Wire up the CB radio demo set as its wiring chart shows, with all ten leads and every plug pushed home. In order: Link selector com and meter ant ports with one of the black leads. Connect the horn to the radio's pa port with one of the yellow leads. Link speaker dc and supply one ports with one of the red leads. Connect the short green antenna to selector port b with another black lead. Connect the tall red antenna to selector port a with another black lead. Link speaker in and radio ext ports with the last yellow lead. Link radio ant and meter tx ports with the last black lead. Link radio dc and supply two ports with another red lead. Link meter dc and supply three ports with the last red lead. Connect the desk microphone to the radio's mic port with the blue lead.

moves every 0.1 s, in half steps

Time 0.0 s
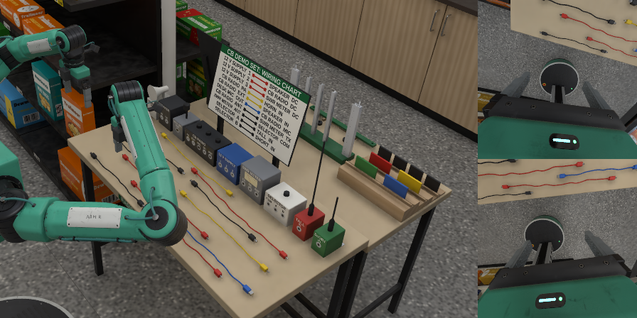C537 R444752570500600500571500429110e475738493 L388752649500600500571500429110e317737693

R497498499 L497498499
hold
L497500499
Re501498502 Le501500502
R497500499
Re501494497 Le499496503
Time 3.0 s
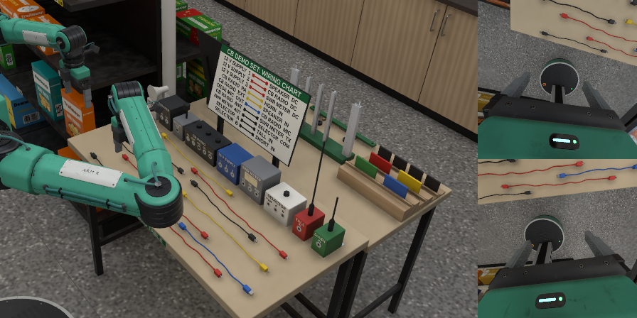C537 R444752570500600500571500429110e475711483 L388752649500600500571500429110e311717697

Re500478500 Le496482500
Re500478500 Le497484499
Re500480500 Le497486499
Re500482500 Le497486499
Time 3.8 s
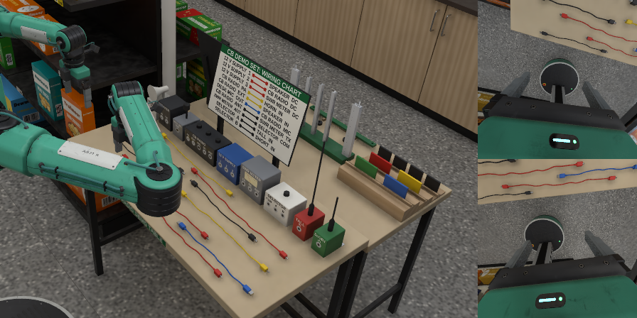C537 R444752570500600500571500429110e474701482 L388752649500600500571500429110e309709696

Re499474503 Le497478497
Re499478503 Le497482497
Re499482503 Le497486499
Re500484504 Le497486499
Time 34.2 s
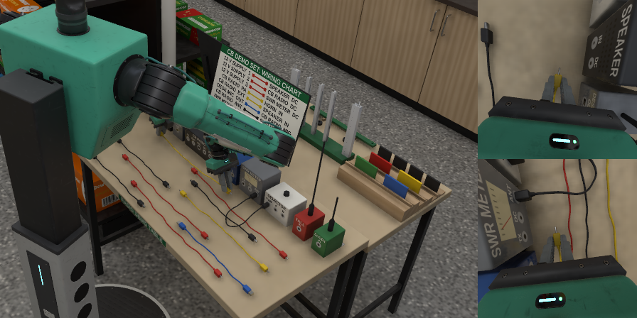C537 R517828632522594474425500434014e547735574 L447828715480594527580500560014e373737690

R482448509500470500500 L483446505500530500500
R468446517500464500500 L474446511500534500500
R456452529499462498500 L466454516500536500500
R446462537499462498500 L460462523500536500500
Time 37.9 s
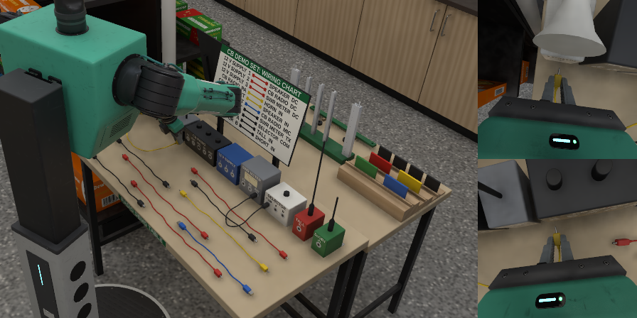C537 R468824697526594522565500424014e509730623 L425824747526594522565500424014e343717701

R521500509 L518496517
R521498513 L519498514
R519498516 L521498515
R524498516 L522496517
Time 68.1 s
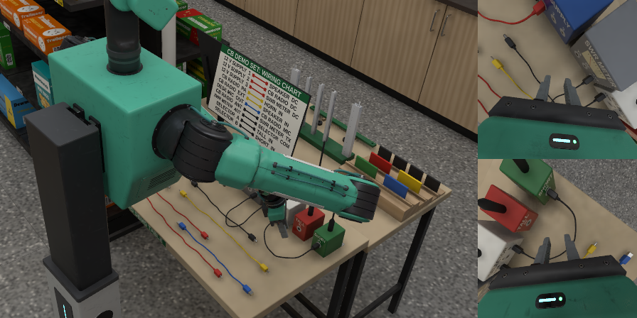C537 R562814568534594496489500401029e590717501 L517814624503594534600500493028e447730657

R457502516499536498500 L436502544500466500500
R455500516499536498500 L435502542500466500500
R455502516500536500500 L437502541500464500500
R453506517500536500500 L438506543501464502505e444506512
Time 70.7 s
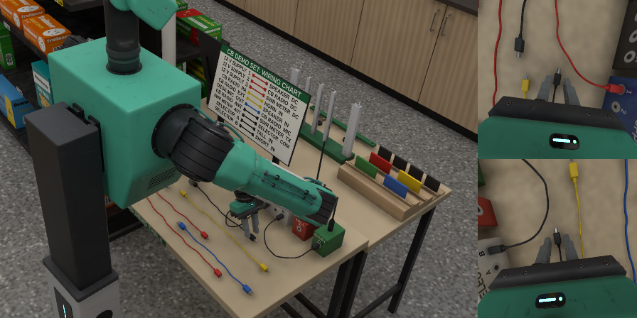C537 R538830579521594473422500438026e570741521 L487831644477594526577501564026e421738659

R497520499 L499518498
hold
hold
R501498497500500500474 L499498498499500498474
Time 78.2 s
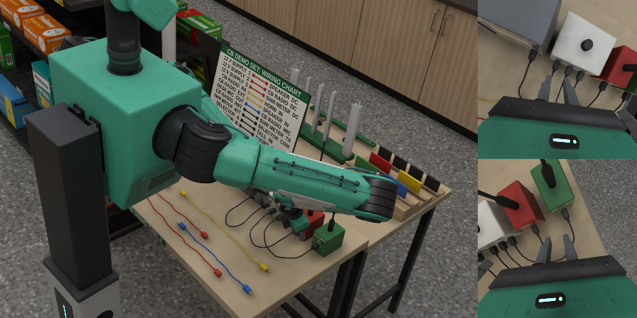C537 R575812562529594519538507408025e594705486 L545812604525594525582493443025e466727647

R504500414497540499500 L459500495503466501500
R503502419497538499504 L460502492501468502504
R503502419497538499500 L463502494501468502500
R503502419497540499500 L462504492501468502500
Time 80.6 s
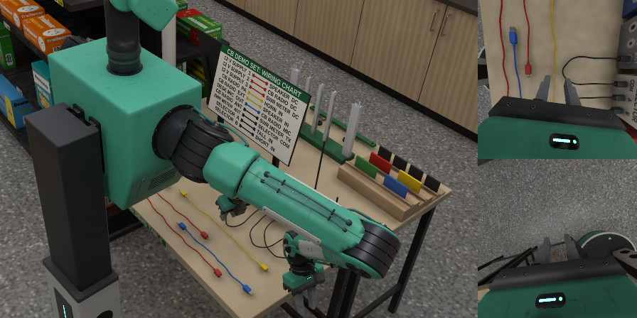C537 R575818496519594472417500445029e585703447 L517818587482594530585500552029e463744634

B503529513
B504542519
B505551523
B506558526
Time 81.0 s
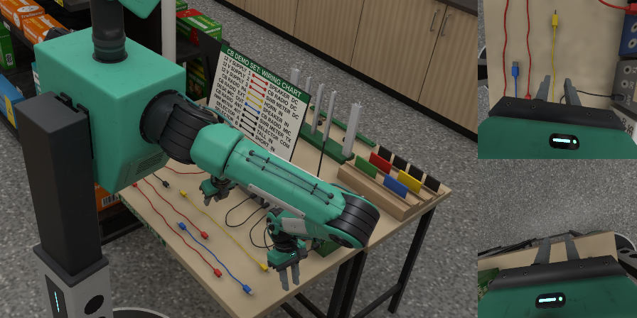C537 R563818520521594473420500439029e578703468 L500818607480594528582500557029e446744649

B506557526
L500498496 B505552524
B504543520
B503531514
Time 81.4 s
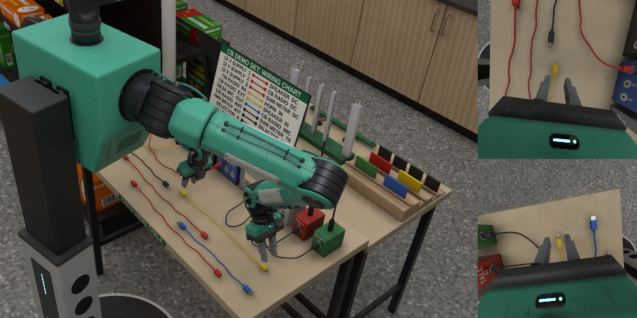C537 R549817545523594474424500434029e567703494 L480818627479594527578500563029e423744666

B502517508
hold
hold
hold
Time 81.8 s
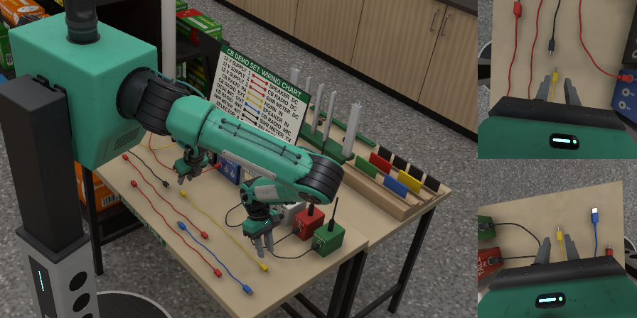C537 R548818547522594474425500434029e565703500 L479818629478594527577500563029e418744669

hold
hold
hold
hold
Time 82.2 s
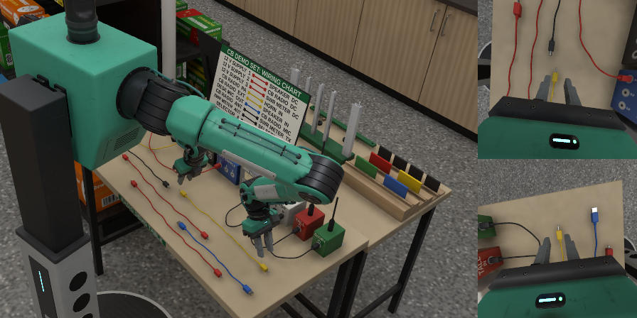C537 R548818548523594474425500434029e565703500 L478818630478594527577500563029e418744669

hold
hold
R497500499 L497502499
R496516500500502500500 L496518500500498500500
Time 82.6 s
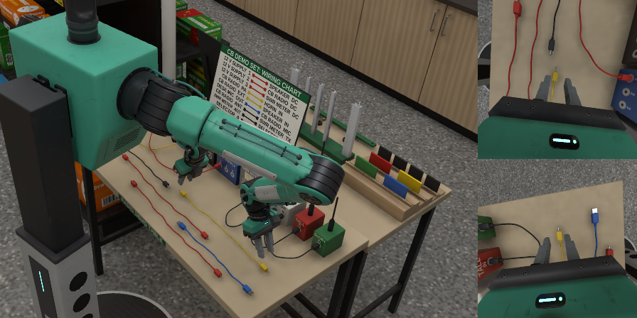C537 R548818547522594474425500434029e565703500 L478818629478594527577500563029e418744669

R497536499500502500497 L495538498500498500497
R497546497500502500507 L497546497500498500507
R496546495500504500500 L498544496499496498500
R496542495 L497540497
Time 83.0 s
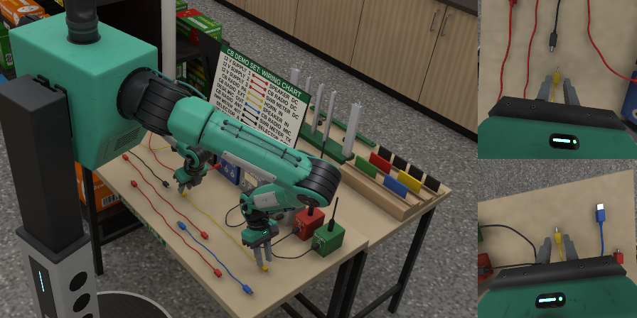C537 R548829546521594473423499436026e564708504 L478828629477594526576500565026e418747665

R497532499 L496534500
R497518499 L496520502
L497506499
hold
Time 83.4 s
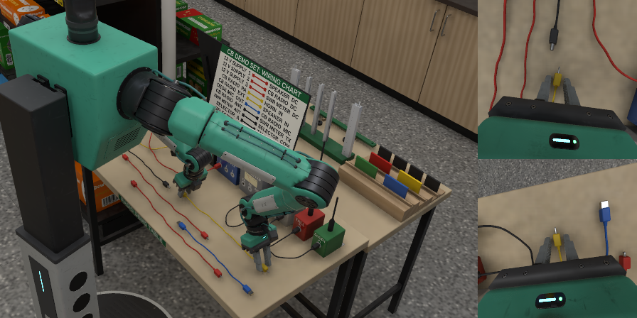C537 R548832546522594473423499436026e564711506 L478832629478594526576500565026e418749664

R498498501502500499474 L497498499500500500474
R498498501
hold
hold
R497494499 L497496499
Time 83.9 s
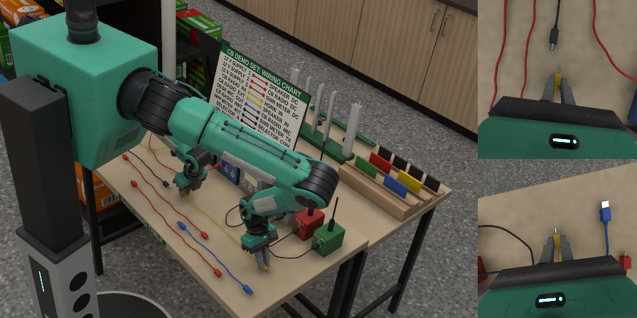C537 R548832546522594474423500436014e564711506 L478832629478594526576500565014e418749664

R497482499 L497482499
R498466501499498498500 L498466501500502500500
R493450505499492498500 L493452505500508500500
R489442511500486500500 L490444513500514500500
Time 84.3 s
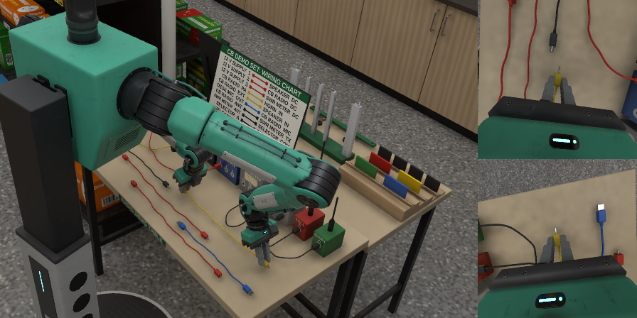C537 R548827547523594474424500435014e564708503 L478827629478594526577500564014e418746667

R481442532498480501500e507480508 L481442532500520500500
R471446555498476501500e511492532 L473448550500524500500
R462456572500474500500 L467458563500526500500
R456468576500474500500 L465468568501526502500e457464552
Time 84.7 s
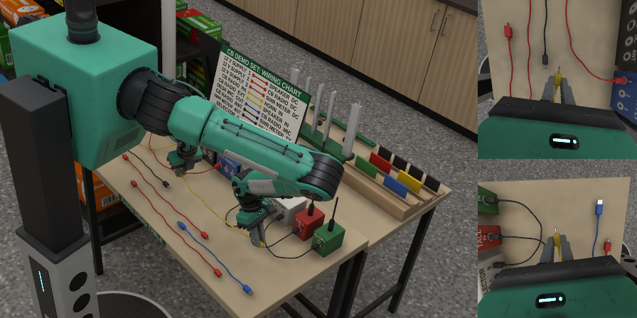C537 R542815557526594479437500422014e566706507 L473815639484594530587500549014e412738678

R455474579499474498500 L465472568501526502500
R457476580499474498500 L465474568500526500500
R453480582500474500500 L463478569500526500500
R451482581500474500500 L463484567500524500500
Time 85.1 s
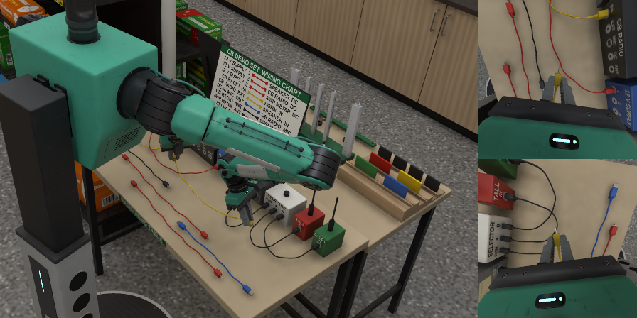C537 R534810573530594483452500412014e567711523 L467810652489594532594500533014e401729689

R449488581500474500500e496520590 L464488566500524500500
R448492584500474500500e491520594 L464492566500526500500
R447496587500474500500e483522596 L462498565500526500500
R446498585502476499500e478520593 L461500563500524500500
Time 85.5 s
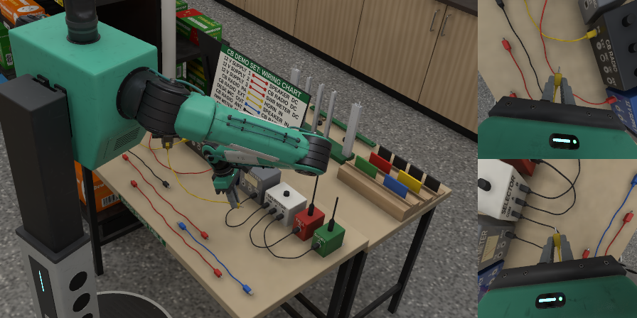C537 R522808594533594490472499404014e565716543 L458808668496594534599500512014e389721696

R443502584503474501500 L462500561500526500500
R443502584501474502500 L464500560500526500500
R443502584500474500500 L467502561500526500500
R444500585502474499500 L467502561500524500500
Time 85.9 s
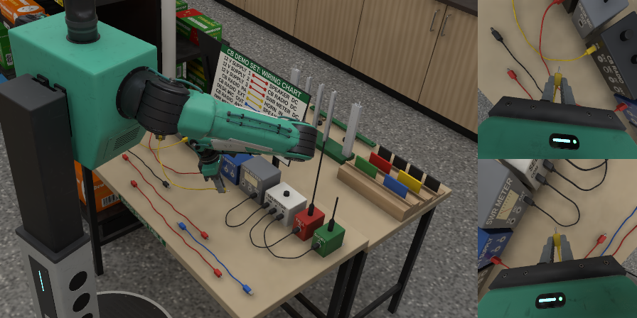C537 R510809612534594497491499400014e558720562 L451809682503594534600500492014e376714701

R445500587502474499500 L466502559500524500500
R443500588500474500500 L467500561500526500500
R442500586500474500500 L468500560500526500500
R445500587501474502500 L470500558500526500500
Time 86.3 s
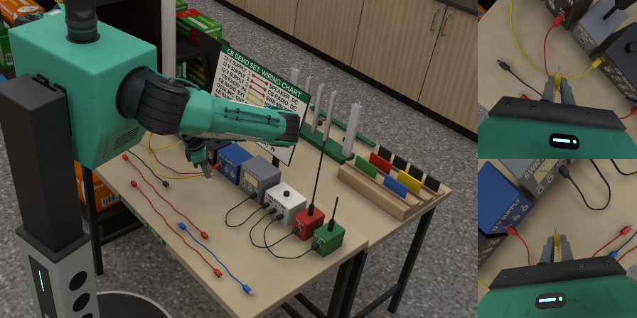C537 R498810632535594503511499401014e548722580 L444810696509594533596500473014e365707702

R443500588501474502500 L470500558500526500500
R443502588502476499500 L471500555500524500500
R441502589502474499500 L473500554502524499500
R441500589501474502500 L471502555502526499500
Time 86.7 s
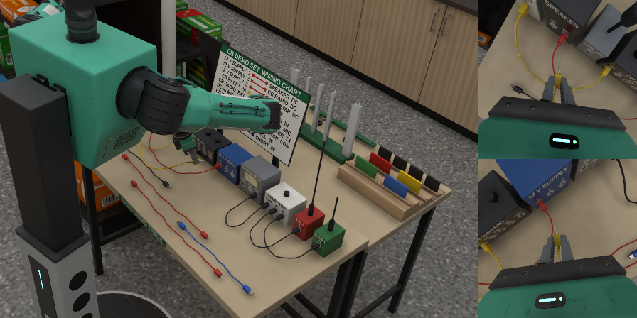C537 R486810652533594510530499405014e536722595 L438810709515594531589500455014e356702703

R444502590501474502500 L473502554500526500500
R449508592503474501500 L479506554500526500500
R458520593503474501500 L488516555500526500500e509486505
R467530589502474499500 L498528553500524500500e526496506
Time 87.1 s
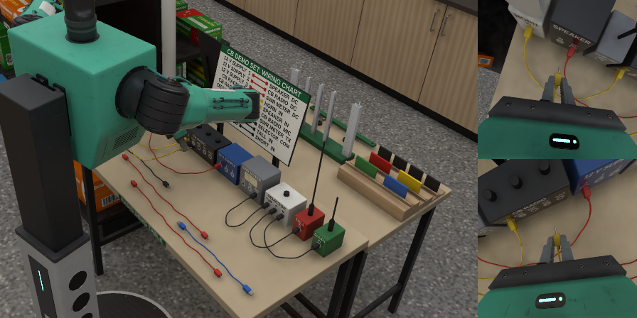C537 R474813672530594516548499412014e521722607 L433813721521594527579500438014e353698703

R481540579502474499500 L511538543500524500500e529522501
R492544566503474501500 L521544530502524499500e534534499
R502540547503480501500 L521540520502520499500e539528499
R506530530503488501500 L518528512500514500500e537520500
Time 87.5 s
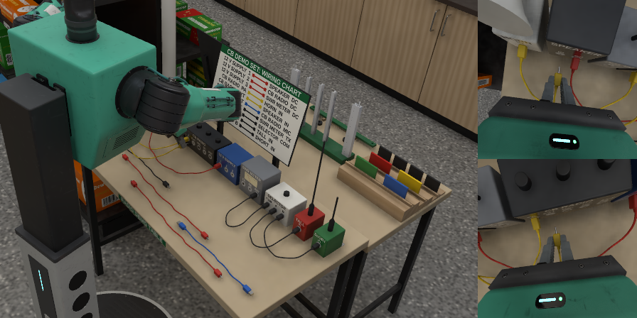C537 R472822688527594521563500422014e508726612 L436822729526594523567500426014e359703703

R505516513500494500500 L510512504
R504504500500498500500 L502502499
hold
hold
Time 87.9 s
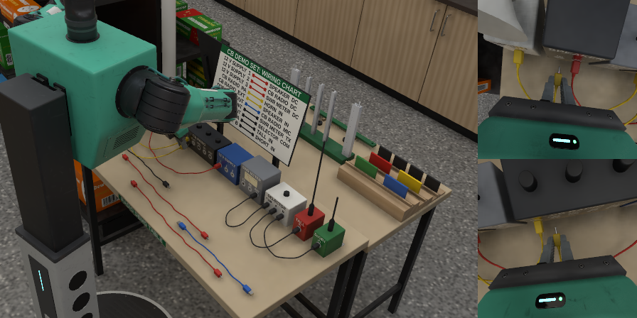C537 R472824690526594522565500424014e506727612 L437824731526594522565499424014e361704703

hold
R501498497
L502498495
R503498497
L502496495
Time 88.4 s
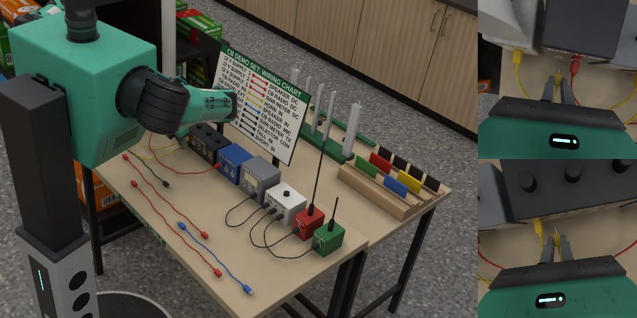C537 R473825690526594522565500424014e506727612 L438824730526594522565499424014e361704703

L500496496
hold
hold
R507496501 L499498503503500501500
R515496505 L500498511
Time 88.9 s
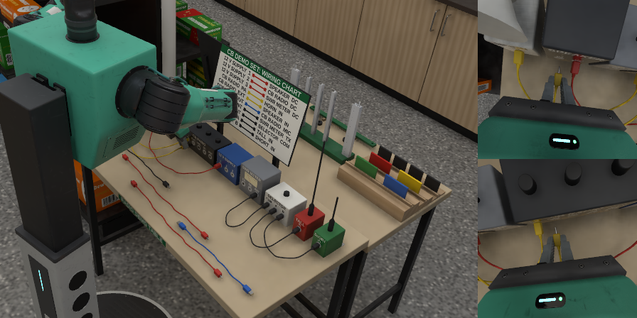C537 R474824690526594522565500424014e506727612 L438824731526594523565500424014e361704703

R512496504 L505498511502502499500
R506496500 L511498511
R508496503 L513496510
R515498509 L515496509
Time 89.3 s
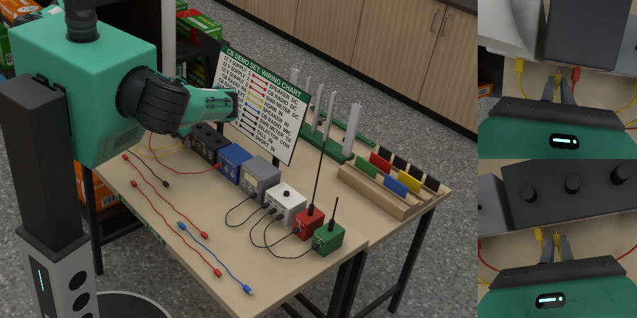C537 R476824692526594522565500424014e507727612 L440824734527594523564500423014e364704703

R521498513 L518498512
R521498515 L521498515
R522498517 L527498519
R522498517 L524498516
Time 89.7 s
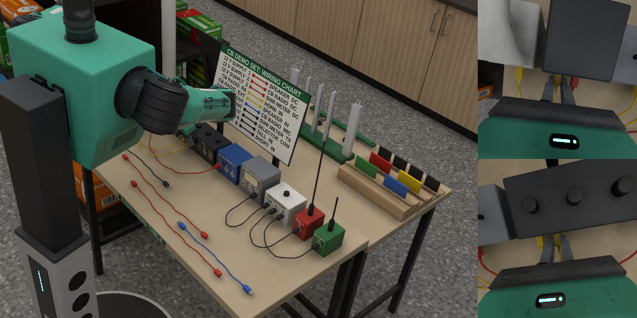C537 R479824694525594521564500424014e505727612 L443824736526594522564500424014e368705703

R521498515 L521498515
hold
R506498504 L509498505
R498498496 L499498498
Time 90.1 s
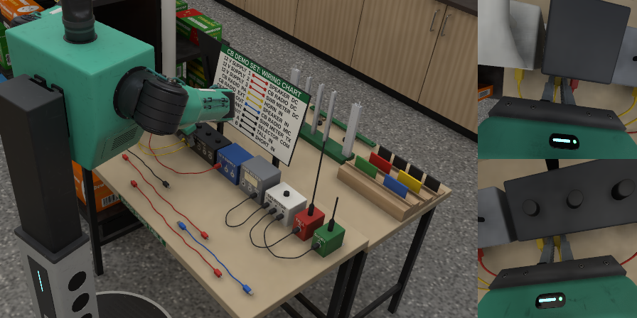C537 R479824695526594521564500424014e505727612 L443824736525594522564501423014e369705703

R498498494 L498498496
hold
hold
R500498496499500498514 L503498497502500499514
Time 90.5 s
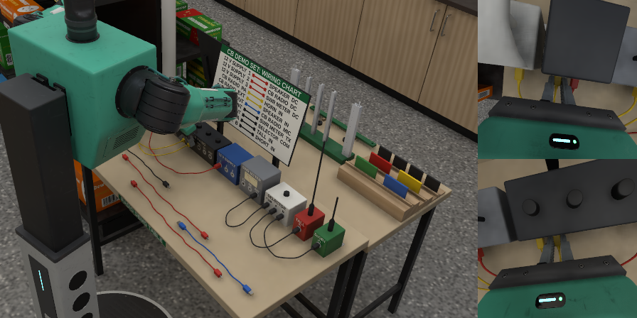C537 R479824695526594522565500424015e506726612 L443824736526594522564500423014e367705703

R500498496500500500511 L503498497500500500511
hold
hold
R498492496 L498492496
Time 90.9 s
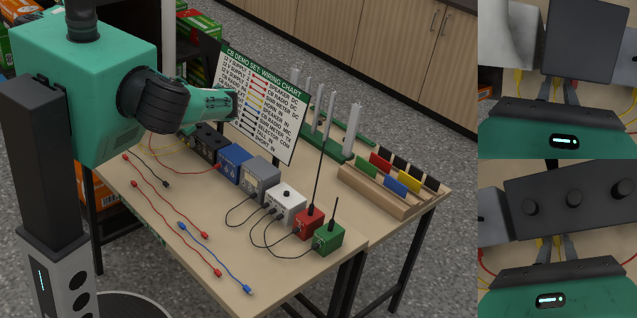C537 R479824694526594522565500424025e506726612 L443824736526594522564500423025e368705703

R496472495 L495472493
R495452493 L493452492502498499500
R494452485500508500500 L487452490502490499500
R494462474500520500500 L482464488500482500500
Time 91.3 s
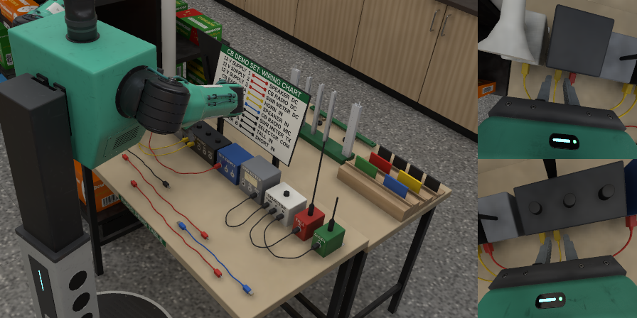C537 R478816692527594521561500421025e510722612 L441816735525594524568501427025e362700704

R489474463500528500500 L474474485500474500500
R487480453500534500500 L466480479500466500500
R487488447499536498500 L463488472500464500500e472498496
R487492447499536498500 L464494469500464500500
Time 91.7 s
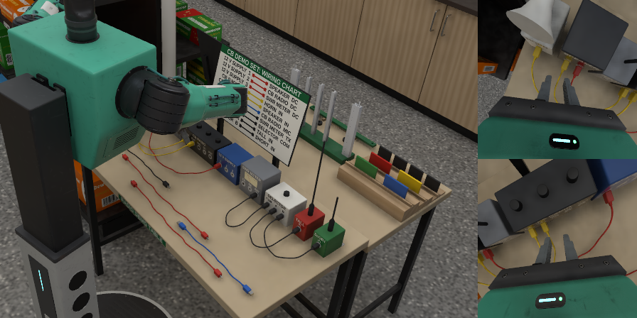C537 R475812683532594514540500408025e513722611 L433813731519594529584500446025e355699703

R486498445500536500500 L466496471500464500500
R488500444500536500504 L466498471500464500504
R486502445500536500500 L468500470500464500500
R485502448500536500500 L468502470500464500500
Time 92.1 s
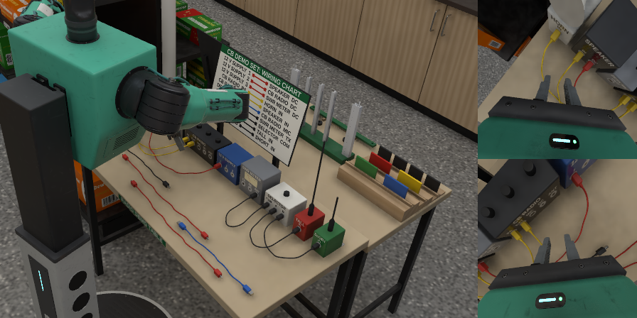C537 R472813672534594505514500401029e515725609 L426813725510594533596500471029e350701702

R485502448500536500500 L471502471500464500500
R485502448500536500500 L470504469500464500500
R486502450500538500500 L470502469500464500500
R487502451498536501500e499528481 L469502467501466502500
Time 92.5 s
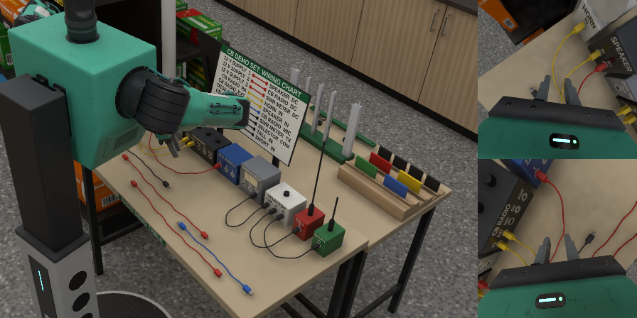C537 R469813661534594495485500401029e516729606 L419814719501594535600500498029e346704700

R486504450498536501500 L471502466500466500500
R485506452500536500500 L472504468500464500500
R484508455500536500500 L472506468500464500500
R484510455500536500500 L472510468500464500500
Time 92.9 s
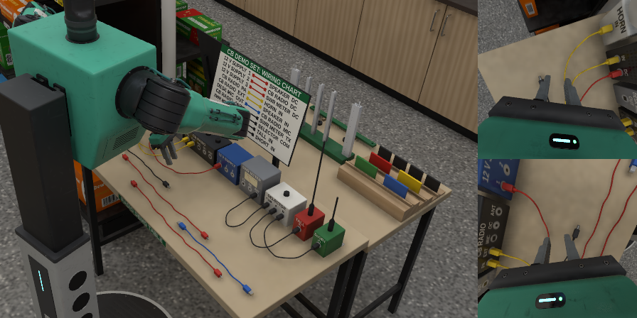C537 R465815651531594486459500409029e516735602 L413815712492594534597500524029e344706699

R484512457500536500500 L475512469500464500500
R485516459500536500500 L476516469500464500500e506514498
R487520464500536500500 L480518473500466500500
R490522470500536500500 L484520476500466500500
